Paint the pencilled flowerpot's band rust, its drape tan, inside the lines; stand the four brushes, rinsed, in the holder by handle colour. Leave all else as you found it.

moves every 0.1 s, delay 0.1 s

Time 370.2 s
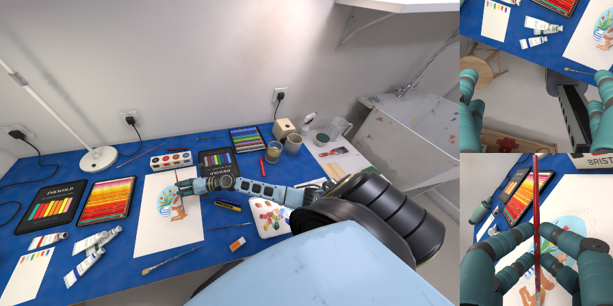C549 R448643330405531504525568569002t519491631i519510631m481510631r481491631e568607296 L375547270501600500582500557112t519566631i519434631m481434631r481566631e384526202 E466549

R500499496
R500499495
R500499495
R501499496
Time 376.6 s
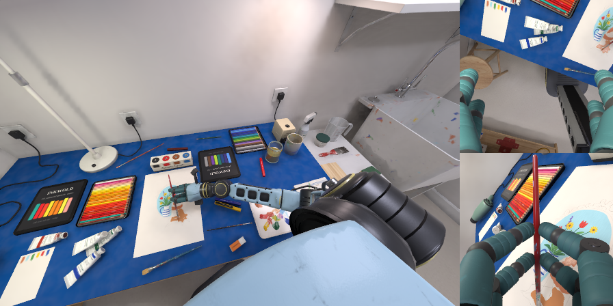C549 R442643323405531504525568569002t519491631i519509631m481510631r481491631e565608296 L375547270501600500582500557112t519566631i519434631m481434631r481566631e384526202 E466549

R497499498
R496499499
R496499499
R496499499
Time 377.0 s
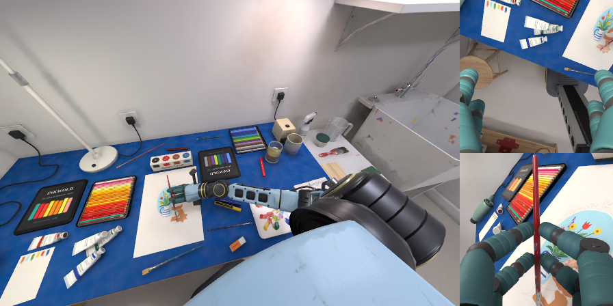C549 R441643323405531504525568569002t519491631i519509631m481510631r481491631e563608296 L375547269500600500582500557112t519566631i519434631m481434631r481566631e384526202 E466549

R496499499
R496499500
R497499500
R497499500
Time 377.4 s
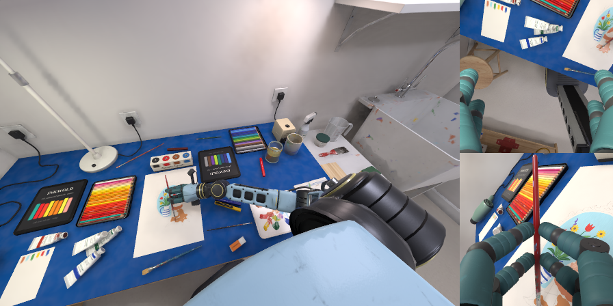C549 R439643323405531504525568569002t519491631i519509631m481510631r481491631e562609296 L375547269501600500582500557112t519566631i519434631m481434631r481566631e384526202 E466549

R496499499
R496499499
R497499499
hold
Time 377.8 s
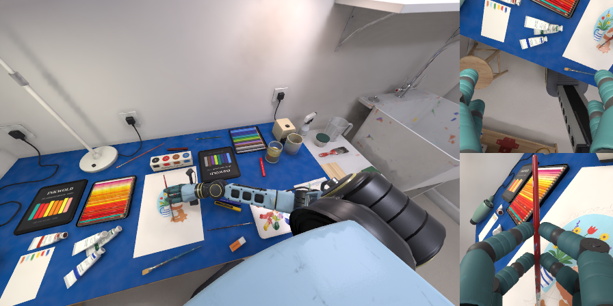C549 R438643323405531504525568569002t519491631i519509631m481510631r481491631e561609295 L375547269501600500582500557112t519566631i519434631m481434631r481566631e384526202 E466549

hold
hold
R499500499
R497500498
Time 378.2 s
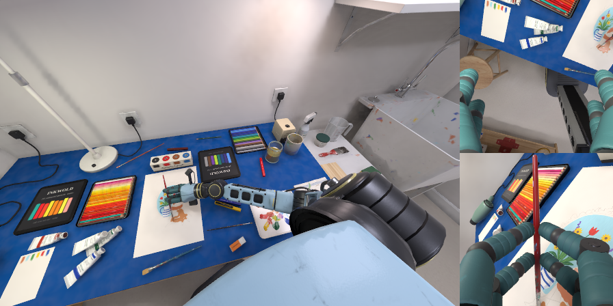C549 R437643323405531504525568569002t519491631i519509631m481510631r481491631e560609295 L375547269501600500582500557112t519566631i519434631m481434631r481566631e384526202 E466549

R496500498
R496500498
R497499498
R497499497
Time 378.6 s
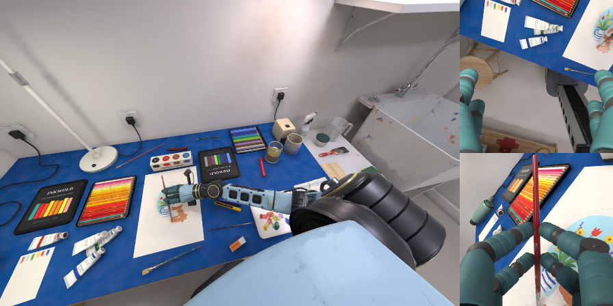C549 R436643322405531504525568569002t519491631i519509631m481510631r481491631e559610295 L375547269501600500582500557112t519566631i519434631m481434631r481566631e384526202 E466549

R498499496
R498499496
R498499496
R498499496
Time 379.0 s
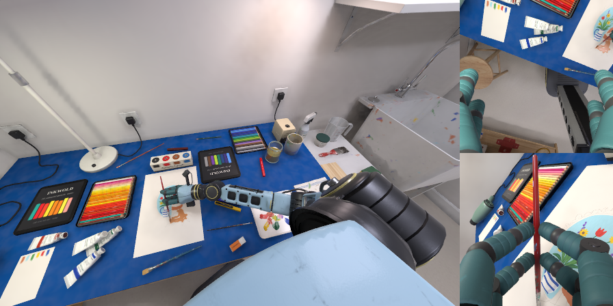C549 R435643321405531504525568569002t519491631i519509631m481510631r481491631e558610294 L375547269501600500582500557112t519566631i519434631m481434631r481566631e384526202 E466549

R499499498
R500499501
R501499504
R501499505
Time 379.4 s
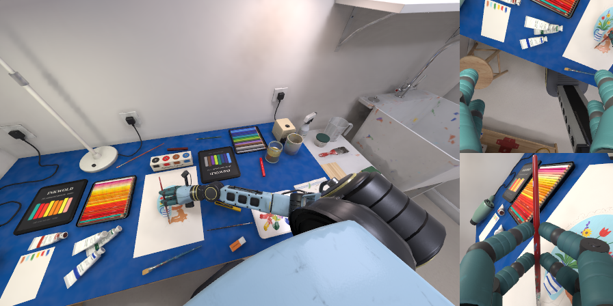C549 R434643321405531504525568569002t519491631i519509631m481510631r481491631e558610294 L375547269501600500582500557112t519566631i519434631m481434631r481566631e384526202 E466549

R502499505
R501499504
hold
hold
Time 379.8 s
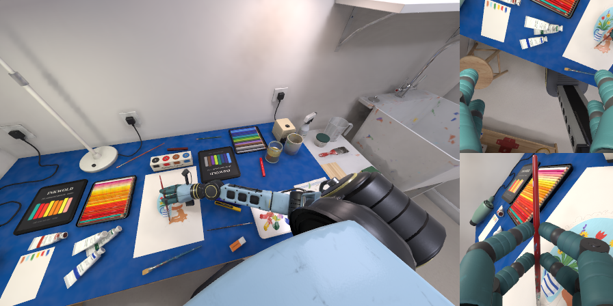C549 R434643322405531504525568569002t519491631i519509631m481511631r481491631e557610295 L375547269501600500582500557112t519566631i519434631m481434631r481566631e384526202 E466549

hold
R501500501
R500500502
R500500503t500506497r500505498
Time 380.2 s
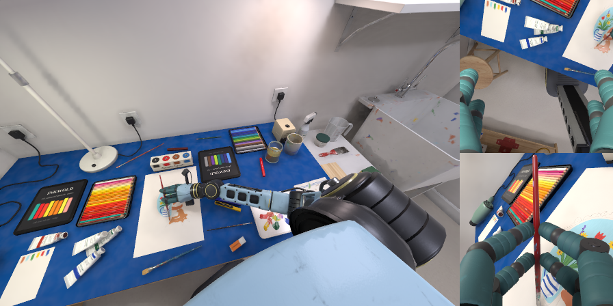C549 R434643323405531504525568569002t519491631i519509631m481511631r481491631e557610295 L375547269501600500582500557112t519566631i519434631m481434631r481566631e384526202 E466549

R500500503
R501499502
R501499502
R502499503
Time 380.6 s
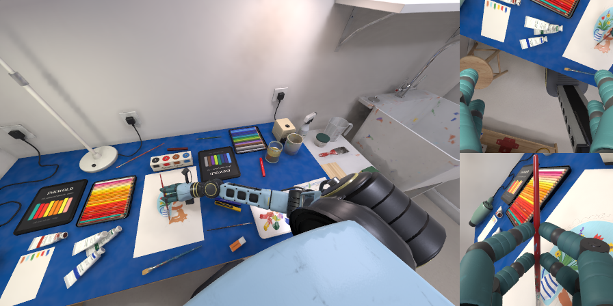C549 R434643324405531504525568569002t519492631i519510631m481510631r481491631e557610296 L375547269501600500582500557112t519566631i519434631m481434631r481566631e384526202 E466549

R502499503
R503500503
R503499502
R504499503
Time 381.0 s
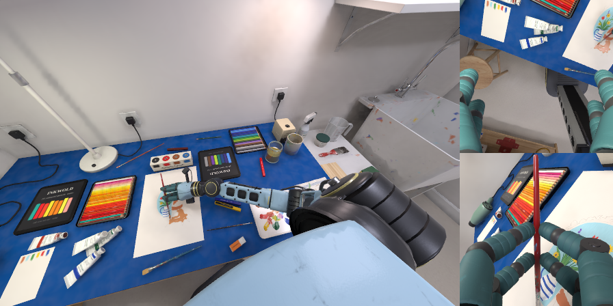C549 R434643325405531504525568569002t519492631i519510631m481510631r481491631e557609297 L375547269501600500582500557112t519566631i519434631m481434631r481566631e384526202 E466549

R503499503
R502499504
R501499504
R501499504
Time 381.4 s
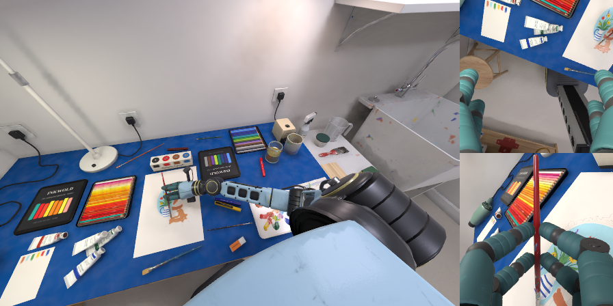C549 R435643326405531504525568569002t519492631i519510631m481510631r481491631e557609297 L375547269501600500582500557112t519566631i519434631m481434631r481566631e384526202 E466549

R501499504
hold
hold
hold
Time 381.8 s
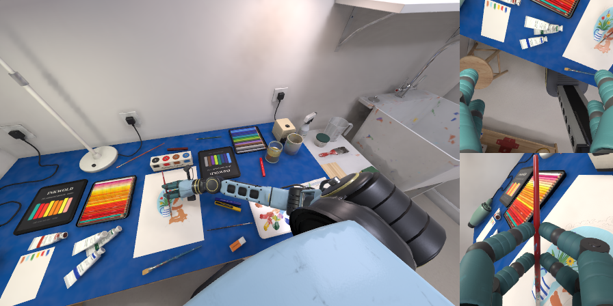C549 R435643327405531504525568569002t519492631i519510631m481510631r481491631e557609298 L375547269501600500582500557112t519566631i519434631m481434631r481566631e384526202 E466549

hold
R501498498
R501497497
hold
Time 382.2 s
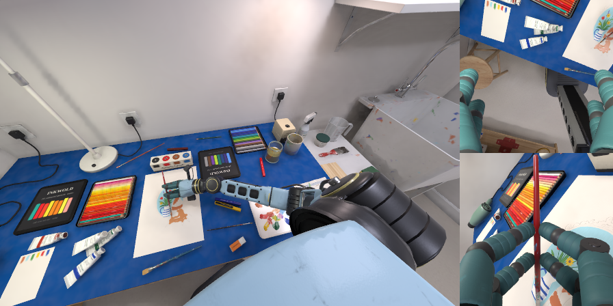C549 R435643327405531504525568569002t519492631i519510631m481510631r481491631e557609298 L375547269501600500582500557112t519566631i519434631m481434631r481566631e384526202 E466549

R502497498
R504497494
R506497490
R507499491
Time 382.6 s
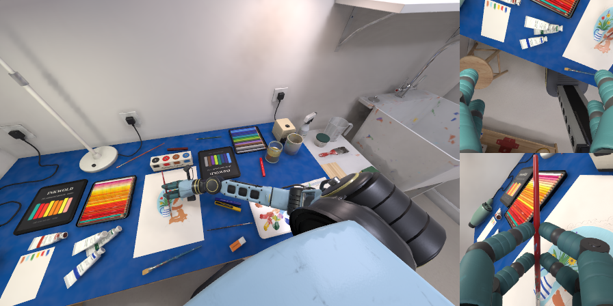C549 R435642326405531504526568569002t519492631i519510631m481511631r481491631e558609297 L375547270501600500582500557112t519566631i519434631m481434631r481566631e384526202 E466549

R506501495
R505502499e503498504
R504502501
R503502502
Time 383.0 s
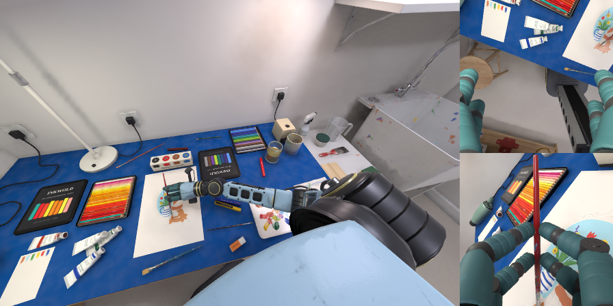C549 R437642324405531504526568569002t519492631i519510631m481511631r481491631e560609297 L375547270501600500582500557112t519566631i519434631m481434631r481566631e384526202 E466549

hold
Rt500505498m500494497
R501499499
hold
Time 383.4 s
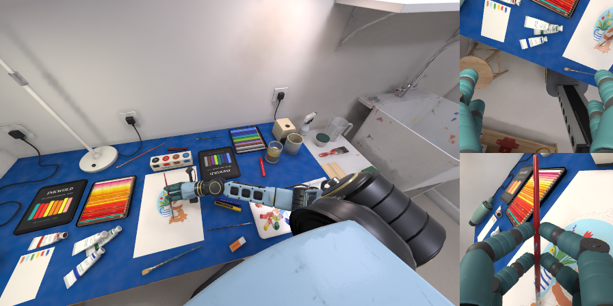C549 R437643325405531504525568569002t519492631i519510631m481510630r481491631e560608297 L375547269501600500582500557112t519566631i519434631m481434631r481566631e384526202 E466549

hold
hold
hold
R503500500
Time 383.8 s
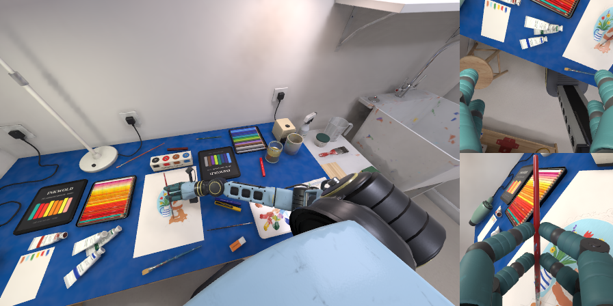C549 R437643325405531504525568569002t519491631i519510631m481510630r481491631e560608297 L375547269501600500582500557112t519566631i519434631m481434631r481566631e384526202 E466549

hold
R504500501
R504499501
R505500501
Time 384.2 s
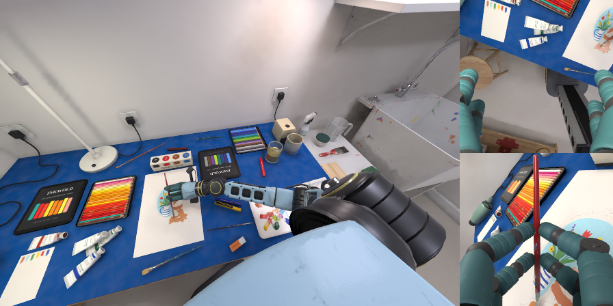C549 R438643325405531504525568569002t519491631i519510631m481510630r481491631e561608298 L375547269501600500582500557112t519566631i519434631m481434631r481566631e384526202 E466549

R505500500
R505500500
R505499500
R505499501
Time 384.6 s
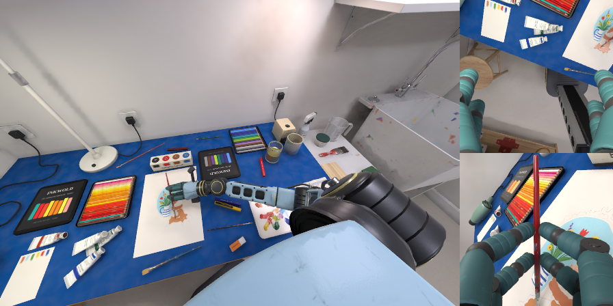C549 R439643325405531504525568569002t519491631i519510631m481510630r481491631e562608297 L375547269501600500582500557112t519566631i519434631m481434631r481566631e384526202 E466549

hold
hold
hold
hold
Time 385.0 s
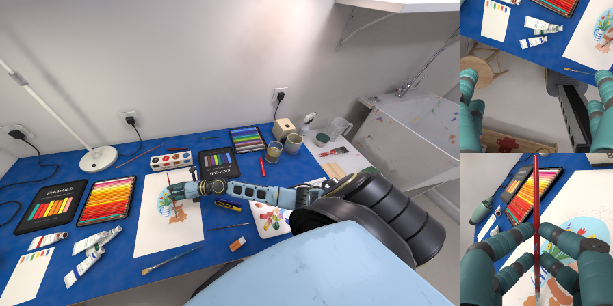C549 R440643326405531504525568569002t519491631i519510631m481510630r481491631e563608298 L375547269501600500582500557112t519566631i519434631m481434631r481566631e384526202 E466549

R503499500
R504499501
R505499501
R505499501
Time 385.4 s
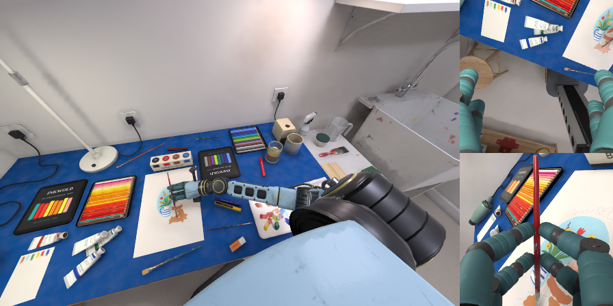C549 R441643326405531504526568569002t519491631i519510631m481510630r481491631e563607298 L375547269501600500582500557112t519566631i519434631m481434631r481566631e384526202 E466549

R505499501
R504499502
R504499502
R504499502
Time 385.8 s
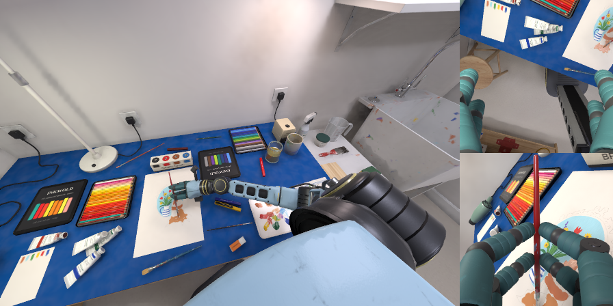C549 R442643327405531504525568569002t519491631i519510631m481510630r481491631e564607298 L375547269501600500582500557112t519566631i519434631m481434631r481566631e384526202 E466549

hold
hold
hold
hold
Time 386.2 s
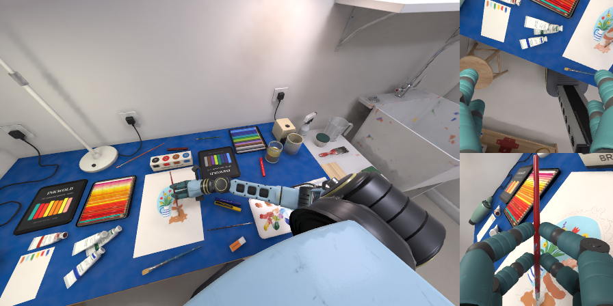C549 R443643327405531504525568569002t519491631i519510631m481510630r481491631e565607298 L375547269501600500582500557112t519566631i519434631m481434631r481566631e384526202 E466549

R500499500
R500499501
R499499501
R499499501
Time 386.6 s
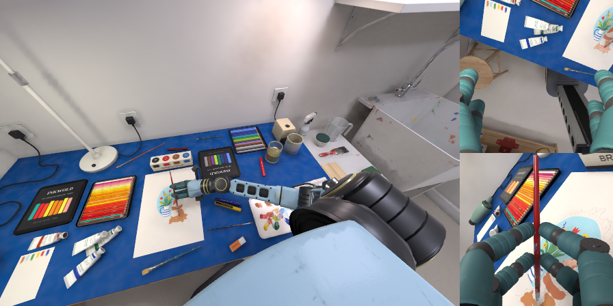C549 R443643327405531504525568569002t519491631i519510631m481510630r481491631e564607298 L375547269501600500582500557112t519566631i519434631m481434631r481566631e384526202 E466549

R498500500
R498500499
R497500498
R497499497
